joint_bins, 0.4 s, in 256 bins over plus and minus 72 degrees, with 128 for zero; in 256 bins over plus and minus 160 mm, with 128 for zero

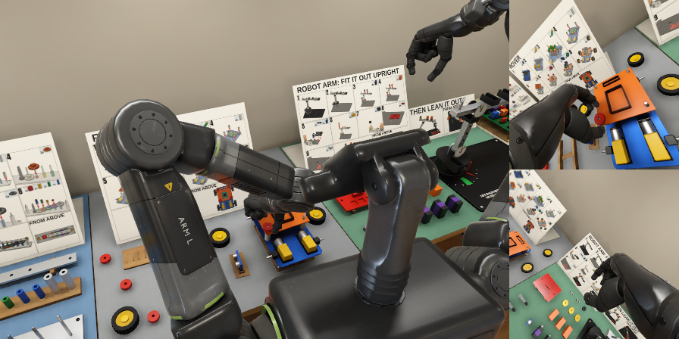R joints 140 56 -75 76 103 -105 4, 461 -352 409, 0 0 -100, 91 42 0, 17, tips 15 24 124, 15 69 126, 6 44 74, -10 40 66, -21 40 59. L joints 151 13 -117 130 90 -72 127, 383 43 113, 1 0 -100, -96 -29 -1, 39, tips 14 -20 125, 24 -73 125, 7 -74 126, -10 -40 66, -22 -39 59. Torso joints 180. Base. Camera -156 249 758, 73 -23 -64, -30 -95 0

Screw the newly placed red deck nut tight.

128 128 128 128 128 128 128 48 128 128 128 128 128 128 128 128 128 128 128 128 128 128 128 117 115 132 107 155 100 169 103 128 128 128 128 128 128 128 128 128 128 128 128 128 128 128 128 128 128 128
